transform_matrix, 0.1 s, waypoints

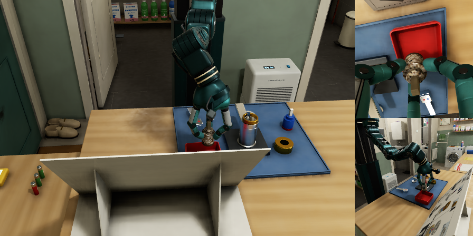R 661 -134 998, -1 1 -100, -71 -71 0, 29, tips 0 -22 152, 21 12 152, -20 11 152. Base. Camera 1336 -332 1546, -80 13 -58, 16 99 0
matrix: 0.709 -0.705 -0.006 0.661 -0.705 -0.709 0.006 -0.134 -0.008 0.000 -1.000 0.998; gripper: 0.029; thumb: 0.000 -0.022 0.152; index: 0.021 0.012 0.152; middle: -0.020 0.011 0.152
base: 0.000 0.000 0.000

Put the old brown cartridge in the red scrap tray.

matrix: 0.708 -0.706 0.001 0.665 -0.706 -0.708 0.002 -0.142 -0.001 -0.002 -1.000 0.986; gripper: 0.015; thumb: 0.000 -0.006 0.145; index: 0.002 0.000 0.141; middle: -0.001 0.001 0.142
